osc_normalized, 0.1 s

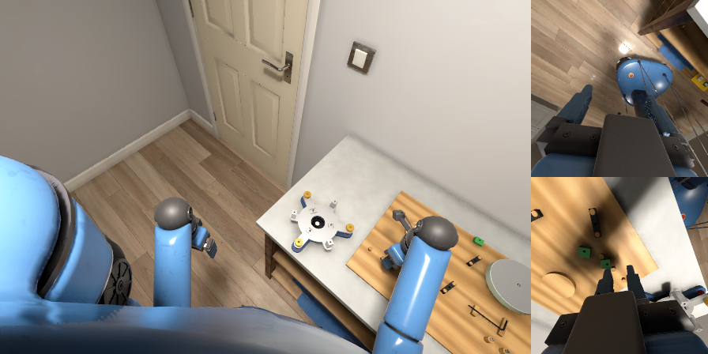R 405 -265 91, 0 1 -100, -62 78 1, 27. L 264 287 110, 0 0 -100, 0 -100 0, 94. Base. Camera 98 22 836, 53 17 -83, 31 -95 0

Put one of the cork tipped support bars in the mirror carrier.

[-0.067, -0.114, -0.049, -0.005, 0.003, -0.023, 0.43, 0.000, 0.000, 0.000, 0.000, 0.000, 0.000, -1.00, 0.000, 0.000, 0.000]
